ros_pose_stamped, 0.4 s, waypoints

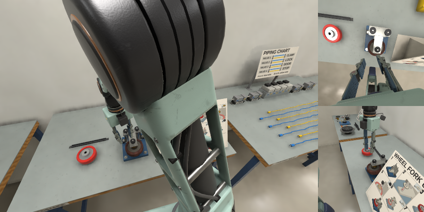R 395 186 205, 0 0 -100, 41 -91 0, 41. Base. Camera 2 115 715, 73 -17 -66, -23 -97 0
pose: {position: {x: 0.3949, y: 0.1856, z: 0.2049}, orientation: {x: 0.978, y: 0.208, z: -0.001, w: 0.001}}
gripper: {position: 0.0415}
base: {forward: 0.0000, left: 0.0000, turn_left: 0.000}

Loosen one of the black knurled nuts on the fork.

pose: {position: {x: 0.3947, y: 0.1864, z: 0.2048}, orientation: {x: 0.978, y: 0.208, z: -0.001, w: 0.001}}
base: {forward: 0.0239, left: -0.0282, turn_left: 0.028}
